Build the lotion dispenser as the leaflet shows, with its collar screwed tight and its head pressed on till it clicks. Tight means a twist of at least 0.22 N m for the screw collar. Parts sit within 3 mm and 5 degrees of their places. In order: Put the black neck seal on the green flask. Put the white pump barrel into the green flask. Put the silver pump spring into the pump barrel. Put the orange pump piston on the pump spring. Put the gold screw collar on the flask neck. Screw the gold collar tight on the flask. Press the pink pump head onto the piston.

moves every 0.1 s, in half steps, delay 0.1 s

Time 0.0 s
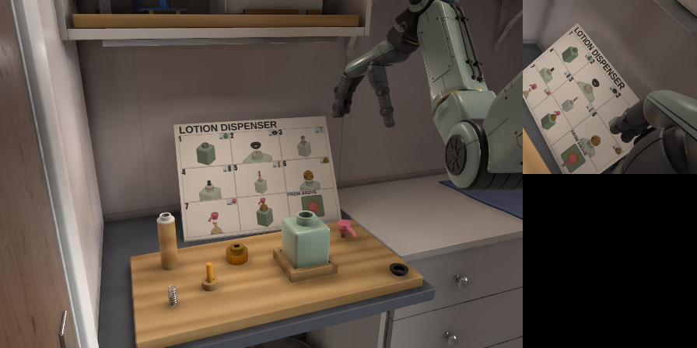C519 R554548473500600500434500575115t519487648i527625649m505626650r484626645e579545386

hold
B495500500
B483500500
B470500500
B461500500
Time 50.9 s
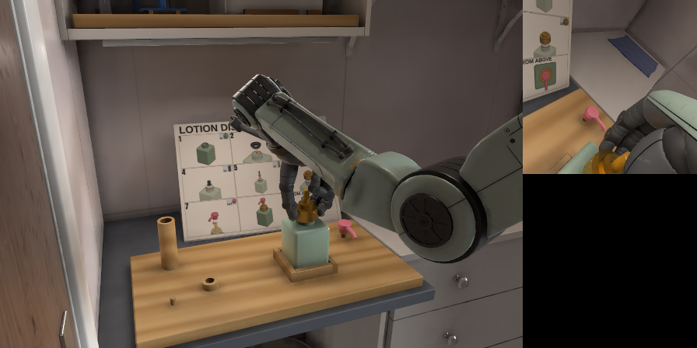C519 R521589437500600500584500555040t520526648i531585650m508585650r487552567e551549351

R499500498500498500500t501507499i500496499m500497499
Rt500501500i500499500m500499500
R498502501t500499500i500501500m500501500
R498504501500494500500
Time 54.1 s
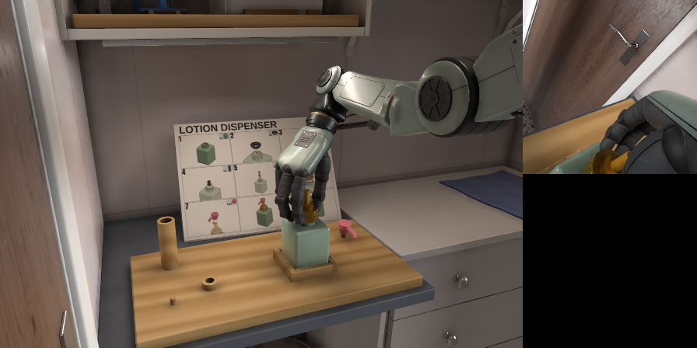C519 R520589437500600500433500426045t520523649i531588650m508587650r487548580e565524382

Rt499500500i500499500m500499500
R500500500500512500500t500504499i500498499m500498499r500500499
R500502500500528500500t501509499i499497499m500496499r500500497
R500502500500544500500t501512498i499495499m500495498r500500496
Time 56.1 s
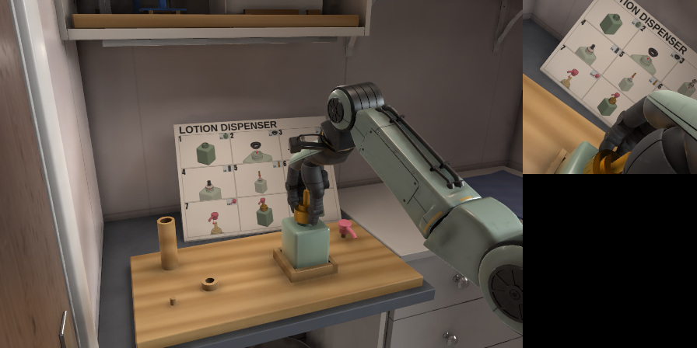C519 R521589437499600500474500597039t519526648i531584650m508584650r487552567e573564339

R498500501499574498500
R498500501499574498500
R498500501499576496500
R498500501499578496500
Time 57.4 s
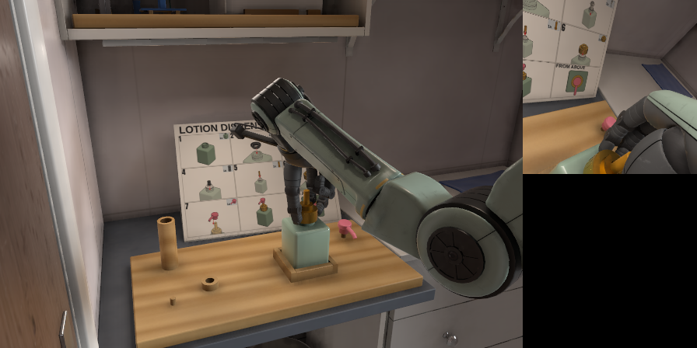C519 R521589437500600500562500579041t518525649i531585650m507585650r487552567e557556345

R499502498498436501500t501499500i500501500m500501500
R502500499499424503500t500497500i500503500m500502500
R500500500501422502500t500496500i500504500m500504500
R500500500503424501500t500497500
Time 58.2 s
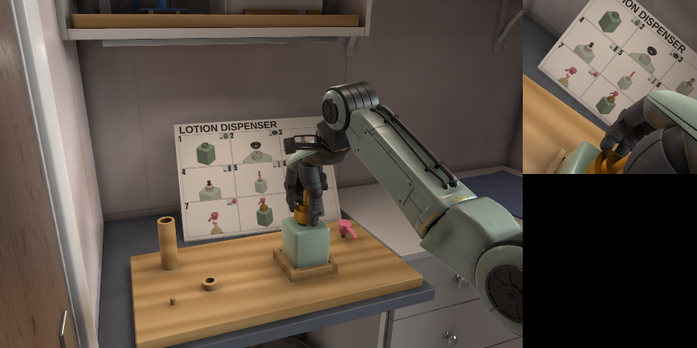C519 R520589437501600501464500593050t519521649i531590650m508591650r487550572e572564339

R500500500498428501500t500501500r500499506
R501500502498428501500r500498505
R501500502499428503500
R500500500499426503500
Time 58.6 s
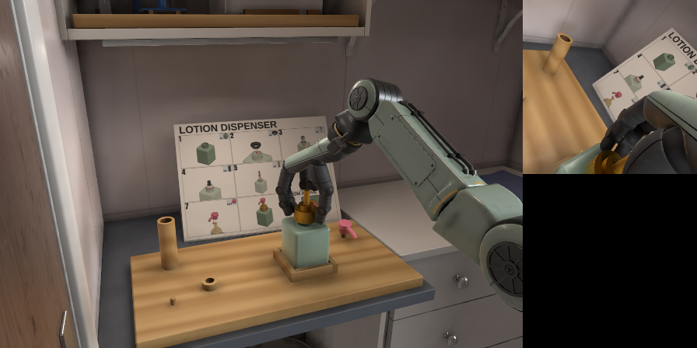C519 R520590437501600501421500561050t519522649i531590650m508591650r487549579e575562345

R502500499498424501500r500500501
R502500499498422501500
R501500502498422501500
R501498502498424501500
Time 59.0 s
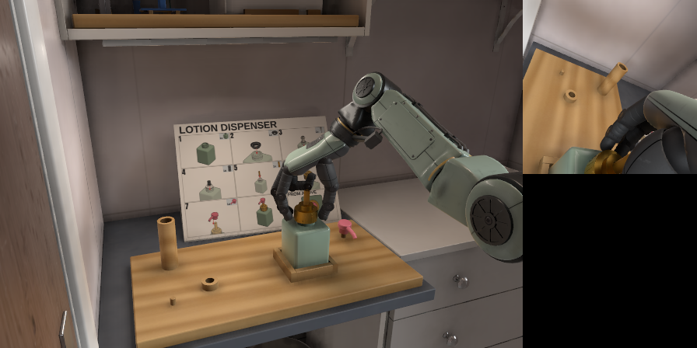C519 R520590437500600501400500507049t519522649i531590650m508591650r487548580e576554358

R500498500498428501500
R500498500497432499500
R499498498497442499500
R499496498500450500500
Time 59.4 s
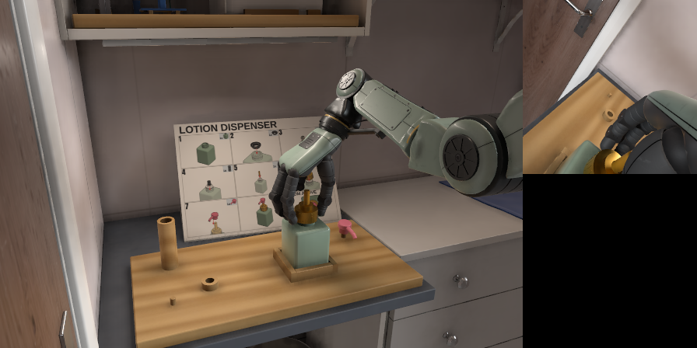C519 R520590437500600500411500455049t519522649i531590650m508591650r487548580e572540372

R500498500500452500500
R500498500500454500500t500502500i500498500m500498500
R500498500500470500500t500505500i500494500m500494500
hold
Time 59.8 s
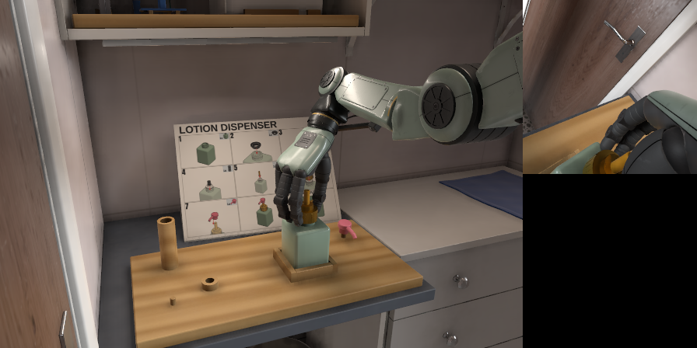C519 R520590437499600500430500429049t519522649i531590650m508590650r487548580e566526381

Rt500499500i500494500m500494500
Rt500502500i500499500m500499500
R500500500499514498500t500507499i499497499m500498499r500500498
R500502500499530498500t501512498i499496499m500497498r500500496
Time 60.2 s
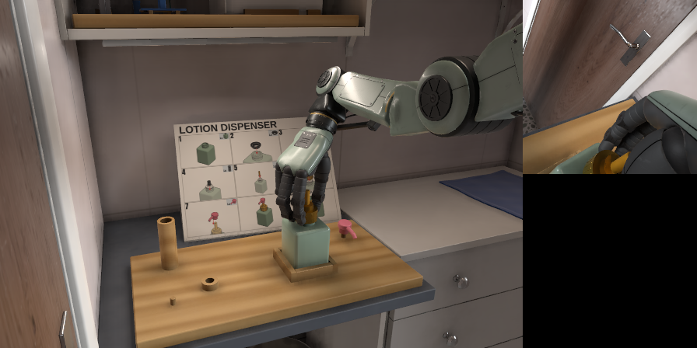C519 R520589437500600500432500427042t519523649i531585650m508585650r487548580e565524382

R500502500500542500500t501513498i499495499m500496498
R500500500501550502500t502513498i500494499m500495499r500500496
R499500498501556502500r500500497
R499500498500560500500i499493499r500500497
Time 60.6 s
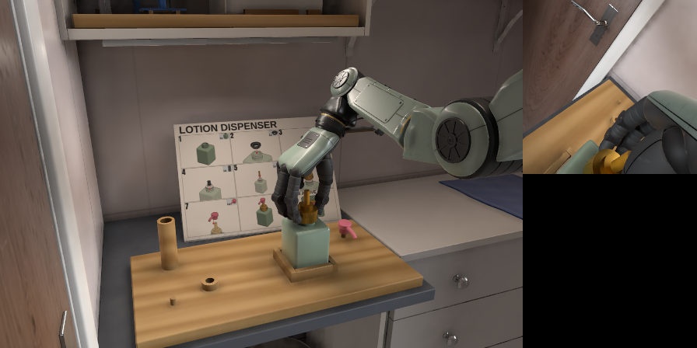C519 R521590437500600500412500453040t519526649i531585650m508585650r487548575e570536375

R499502498500566500500r500501497
R499502498500572500500
R499500498500576500500r500501497
R499502498500578500500
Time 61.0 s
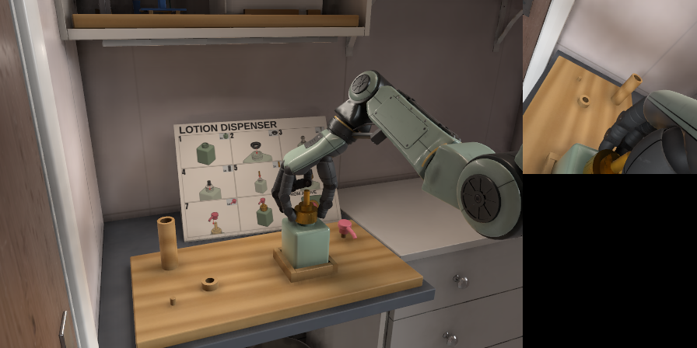C519 R521590437500600500400500504040t519525649i531584650m508584650r487549572e575550363

R499502498502578499500r500501497
R499500498502576499500
R499502498502574499500
R497502499502572499500r500502499
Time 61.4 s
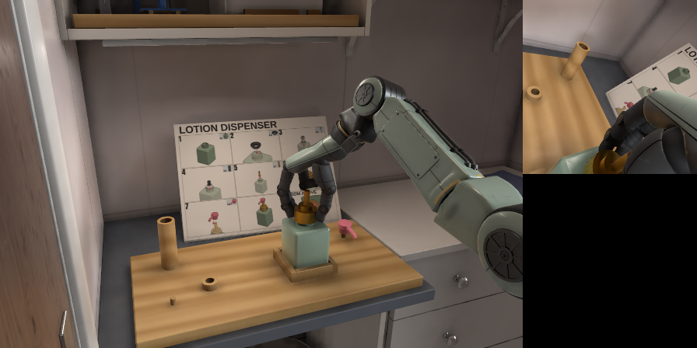C519 R521590437500600500419500559040t519526649i531584650m508584650r487550569e576560349

R497500499499572498500
R497502499499572498500
R497502499501570497500
R499500498501570497500
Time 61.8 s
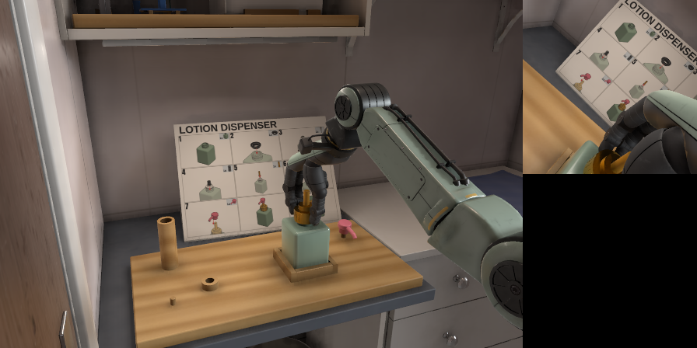C519 R521590437499600500462500592040t519525649i531584650m508584650r487552568e574564340

R497502499499572498500
R498502501499572498500
R498500501499574498500
R497500499499576496500
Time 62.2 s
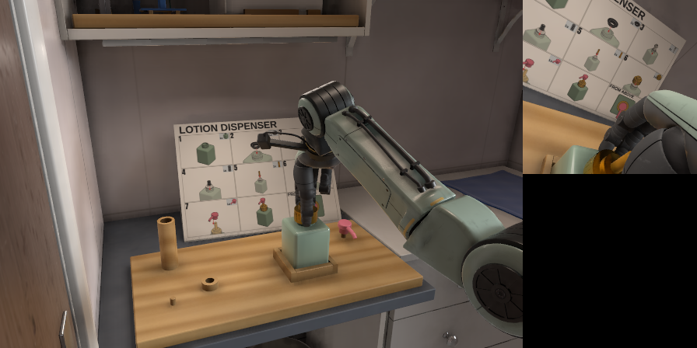C519 R521590437498600500515500599040t519526649i531584650m508584650r487552568e567563339

R497500499499578496500
R498500501499564496500
R497500499499534498500
hold
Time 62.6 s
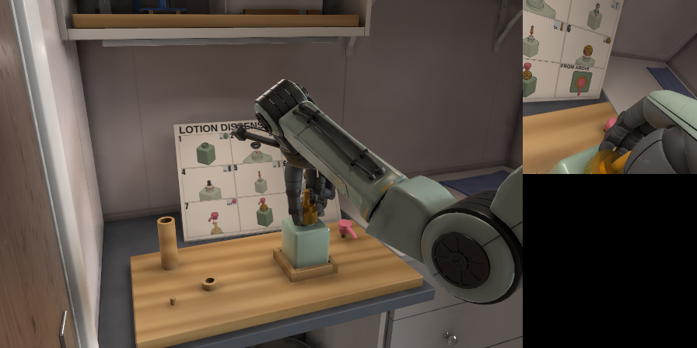C519 R521590437499600501561500579039t519526649i531584650m508585650r487552568e558557344

hold
R498500501t503509499i499495499
Rt501504500i500498500m500498500
Rt499500500i500501500m500501500
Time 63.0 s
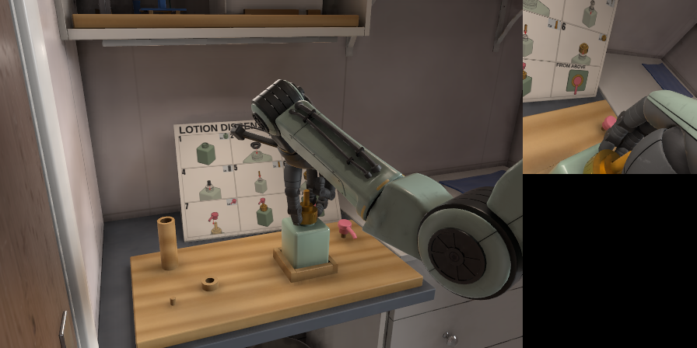C519 R521590437499600500562500578040t519525649i531585650m508585650r487552568e557556345

R498502501499492498500t500499500
R500502500499464498500i500501500m500501500
R500502500500436500500t500499500i500501500m500501500
R502500499501424502500t500497500i500503500m500502500
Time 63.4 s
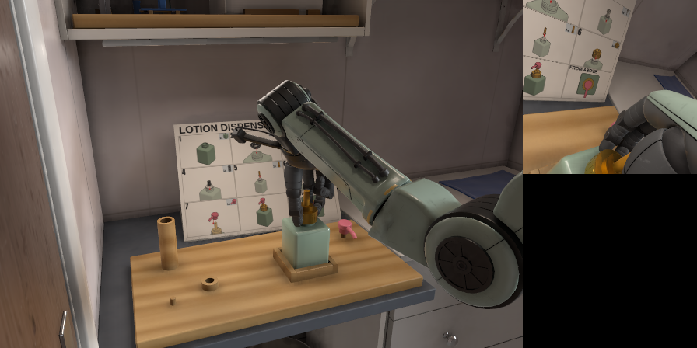C519 R520590437501600500546500589043t519524649i531586650m508587650r487552568e559558344

R501498497501424502500t500496500i500506500m500505500r500499503
R500498500501424502500i500504500r500498506
R501500502500426500500t501499500r500499506
R501502502500428500500m500500499r500499506
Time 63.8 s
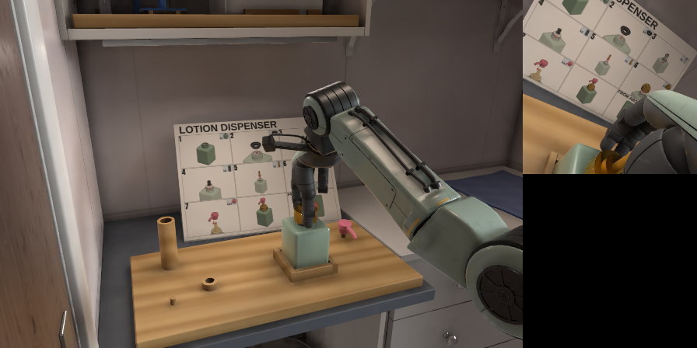C519 R520590437500600500490500600051t519521649i531591651m508591650r487551572e568564339

R500500500499428503500r500499506
R502500499499428503500t500501500r500498505
R503500501501428502500
R501500502501428502500
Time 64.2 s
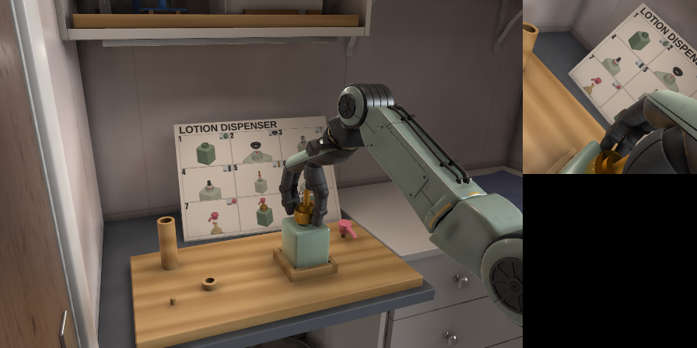C519 R520590437501600500440500580050t519521649i531591651m508591650r487549579e574564341

R501500502498428501500r500500501
R501500502498426501500
R500498500498424501500
R502498499498422501500
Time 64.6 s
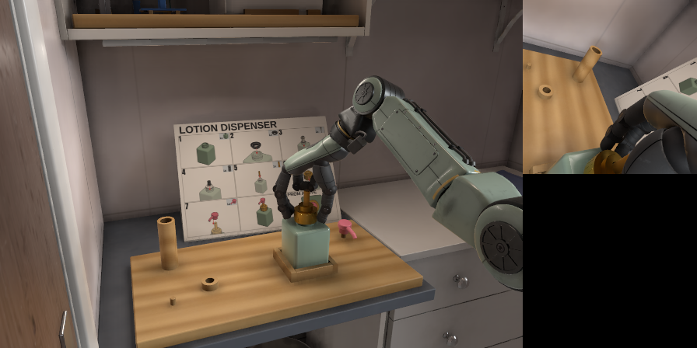C519 R520590437501600501407500536050t519522649i531591651m508591650r487549580e576559351

R503498501498422501500
R500498500498424501500
R500498500498428501500
R500498500498434501500
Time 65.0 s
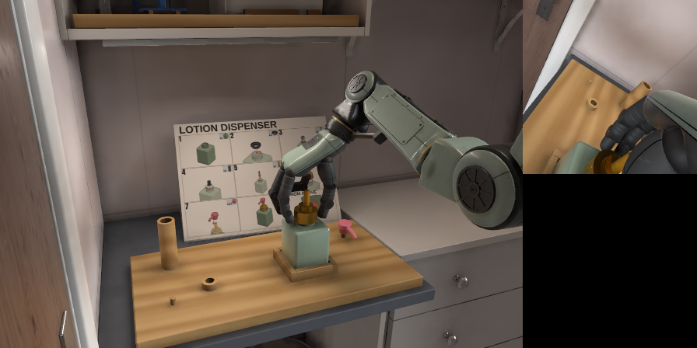C519 R520590437500600501402500478050t519522649i531591651m508591650r487549580e574548365

R500498500498442501500
R500498500497450499500
R500498500499454498500
R500498500500454500500t500502499i500497499
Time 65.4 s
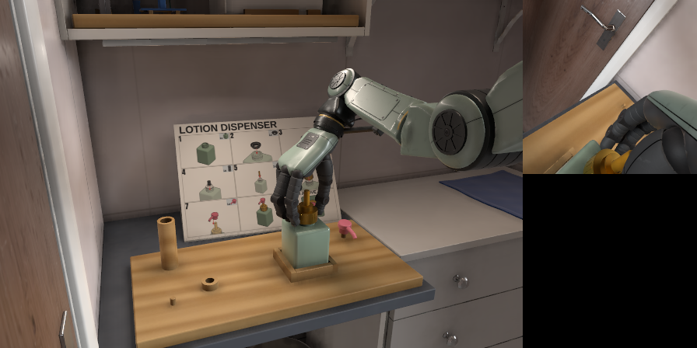C519 R521590437500600500420500440050t519522649i531591651m508591650r487549580e569534377

R500498500500470500500t500505499i500493499m500496500
R500498500500488500500t500505500m500493501
Rm500494500
Rt500498500i500501500m500495500
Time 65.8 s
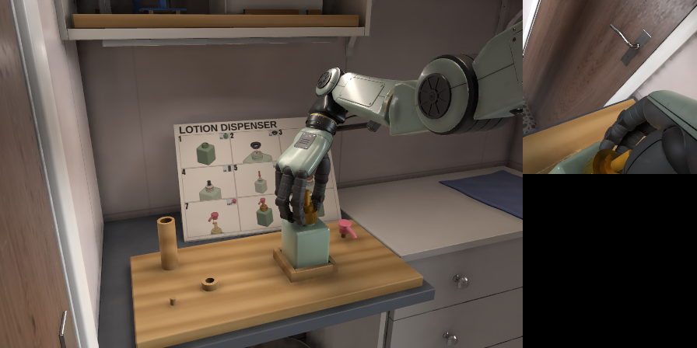C519 R520590437499600500433499426042t519524649i531586650m508586650r487549580e565523383

R500500500499512498500t500502499i500499500m500498499
R500502500499528498500t501510498i499496499m500495498r500500498
R500502500500542500500t502518497i499492499m500493498r500500496
R502500499501552502500t502520496i499491498m500492497
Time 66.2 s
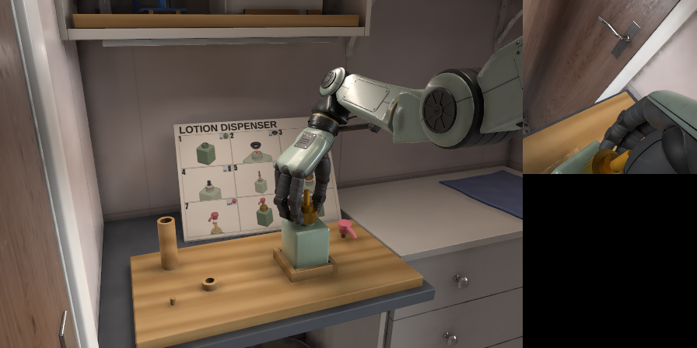C519 R520590437500600500423500436040t519525648i531585649m508584649r487549579e567527380

R501500497501556502500m499492498r500500496
R499502498500558500500t502519496i499490498m499491497r500500497
R499500498500566500500r500500497
R499500498500574500500t503519496r500500497
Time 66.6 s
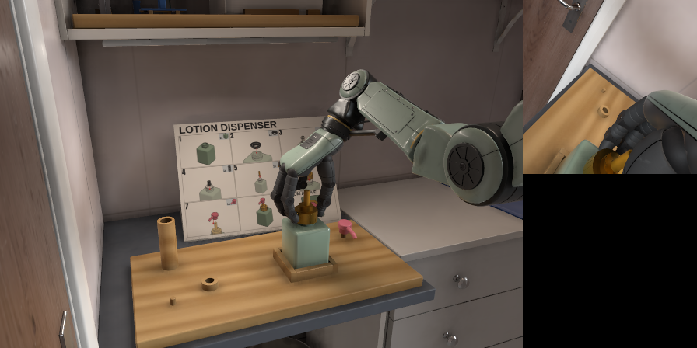C519 R521590437500600500403500474039t518526648i531584650m508584649r487549574e573543370

R499502498500578500500
R499500498502580499500t504519496i499491498r500501497
R497500499502580499500
R497500499500578500500m500491498r500501497
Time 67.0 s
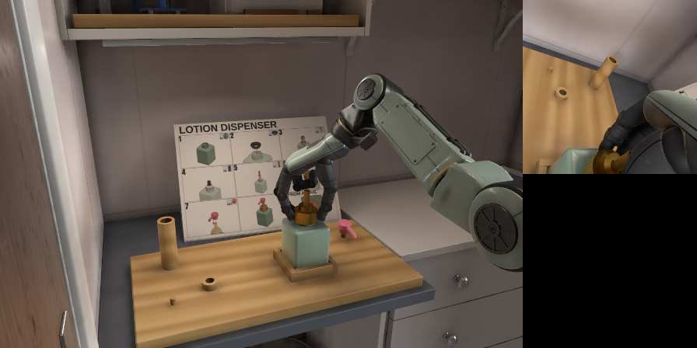C519 R521590437500600500406500533038t518526648i531584650m508584649r487549571e576556356

R499500498500576500500
R499502498502574499500r500501498
R497502499502572499500
R497500499502572499500
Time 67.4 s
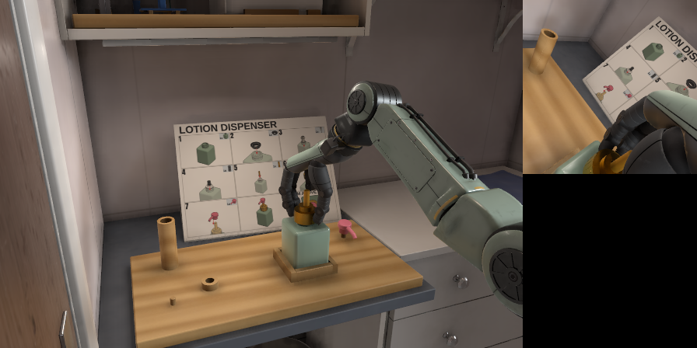C519 R521590437499600500438500579038t518526648i531584650m508583650r487550568e576563344

R497500499501572497500
R497500499499572498500
R497500499499572498500
R497500499499572498500
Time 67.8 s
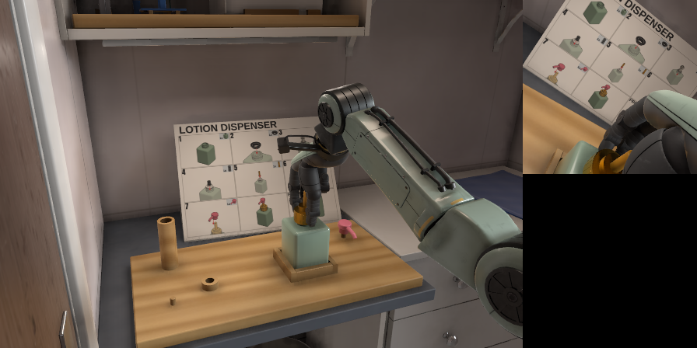C519 R521590437499600500488500599038t518526648i531584650m508583650r487551568e571564339

R496500499501568497500
R498500501501554497500
R498500501499542498500
R498500501499538498500
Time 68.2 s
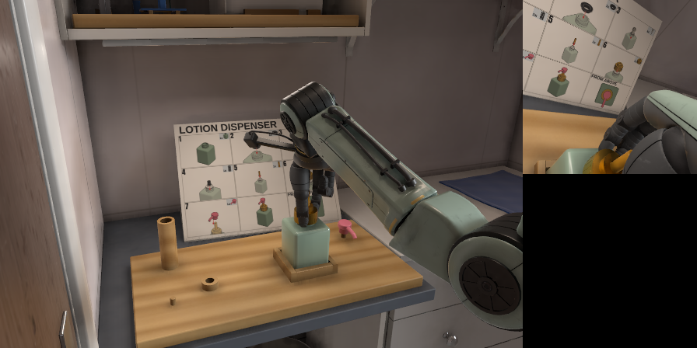C519 R521590437499600501533500594038t518526648i531584650m508583650r487551568e564562340

R498500501499538498500t505519496i498491498r500501499
R497500499499538498500
R497498499499532498500
R498500501497518499500
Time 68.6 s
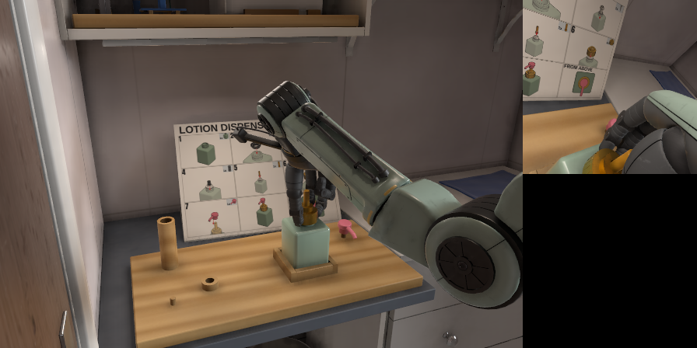C519 R521590437500600501558500581038t520526648i531584650m508583650r487552567e559558344

hold
R500500500500500500500
hold
hold
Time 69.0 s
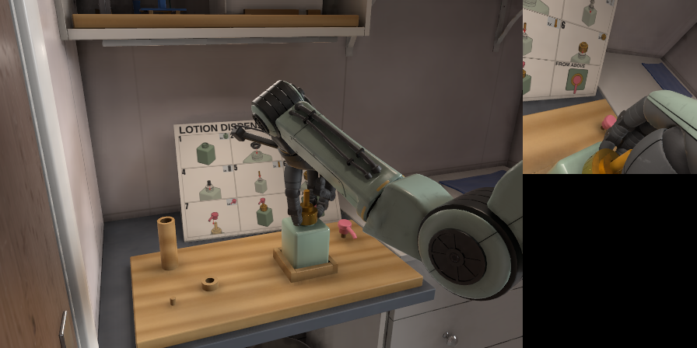C519 R521590437500600500562500578038t520526648i531584650m508583650r487552567e557556345

Rt501512498i499494499m500495499
Rt500502500i500499500m500499500
R496498501t500499500i500501500m500501500
R494498502500492500500
R496498501500464500500t500499500i500501500m500501500
R498500501500436500500i500501500
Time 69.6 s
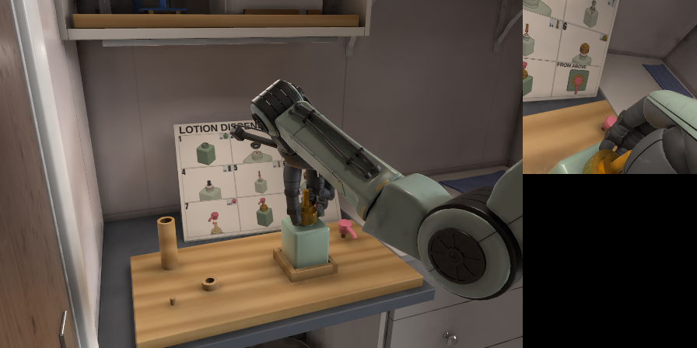C519 R520590437500600500560500580042t520524649i531586650m508585650r487552567e557556345

R500498500500424500500t500496500i500504500m500503500
R500498500500424500500m500503499
R500500500501426502500t500498500i500502500m500503499
R500502500501428502500m500503500r500499502
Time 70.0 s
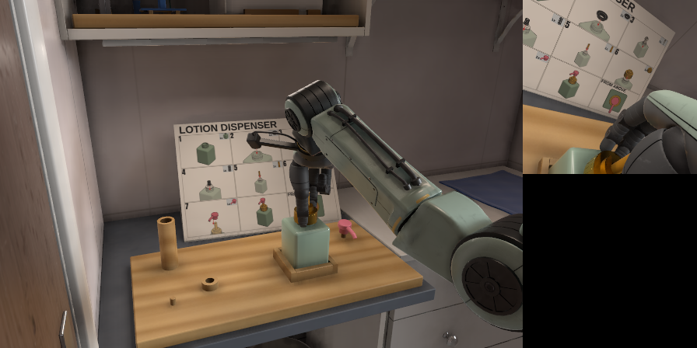C519 R520590437501600500519500598046t520522649i531588650m507587650r487552567e566562340

R502502499499430503500i500501500r500497507
R503500501499430503500i500501500m501501500r500497509
R503500501501430502500r500498508
R500500500501428502500r500500506
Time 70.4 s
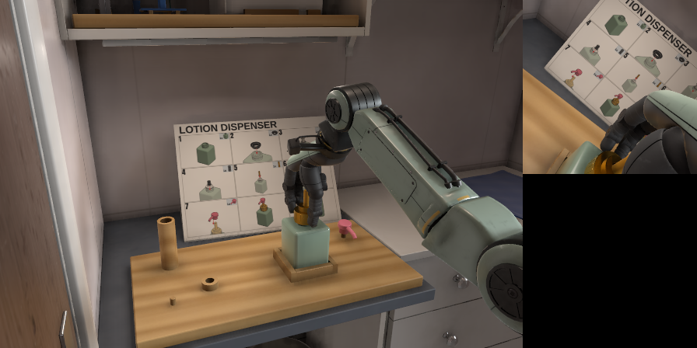C519 R520590437501600500459500591050t520521649i531590650m508591650r487549573e573564340

R500500500498428501500r500500504
R501500502498428501500
R501500502499426503500
R502500499498422501500
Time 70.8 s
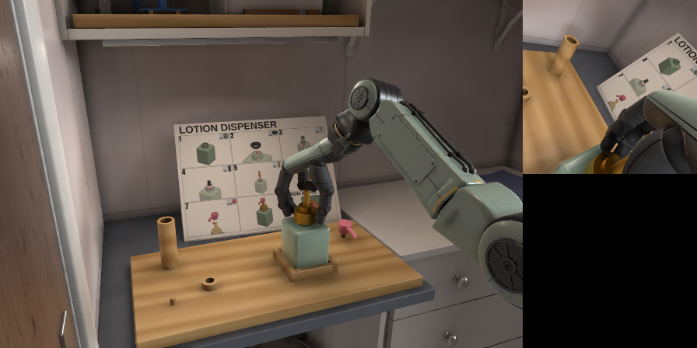C519 R520590437501600501421500562050t520521649i531590650m508590650r487549579e576561348

R502498499498436501500t500503500i500497500m500497500
R500498500498468501500t500505500i500495500m500495500
hold
R499500498498498501500t499500500i500495500m500495500
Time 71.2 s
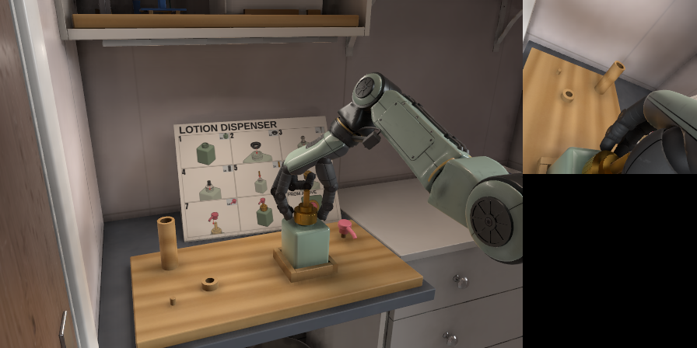C519 R520590437500600501401500516046t520523649i531588650m508588650r487548579e576555357

R500500500498506501500i500499500m500499500
R500500500500522500500t500504500i500499500m500499500
R500502500500540500500t501510499i500498500m500498499r500500497
R499502498500560500500t501513498i499496499m500496498r500500496
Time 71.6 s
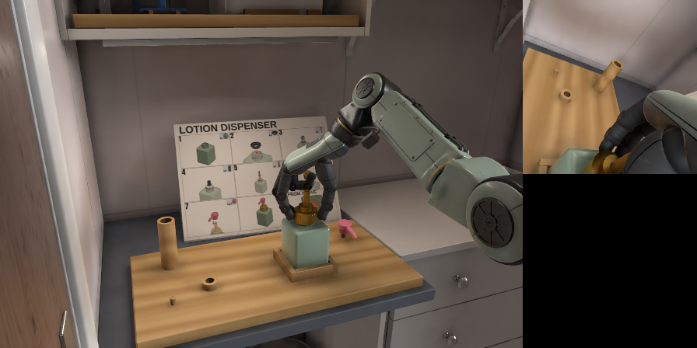C519 R520590437500600500403500523043t519523649i531585650m508585650r487548579e576556356

R499500498500572500500
R497500499500574500500t502512498i499493499m499494499r500500497
R497500499502572499500r500500497
R497500499502570499500r500500497
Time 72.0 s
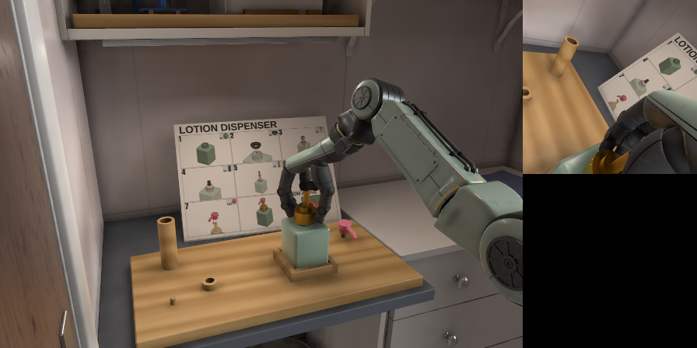C519 R520590437500600499425500567039t518526649i530585650m508584649r487548575e576562346

R497500499500570500500r500501497
R498500501499572498500r500501497
R498500501501572497500
R497500499501572497500t503512498r500501497
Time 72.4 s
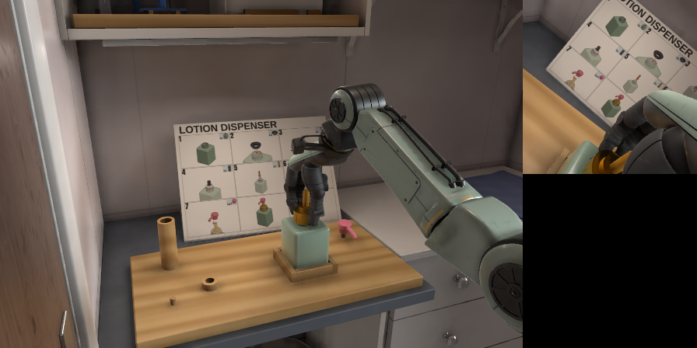C519 R520590437499600499463500593039t518526649i531584650m508584650r487549572e572564340

R497500499499572498500
R498500501499574498500
R498500501499578498500r500501498
R497500499499580498500
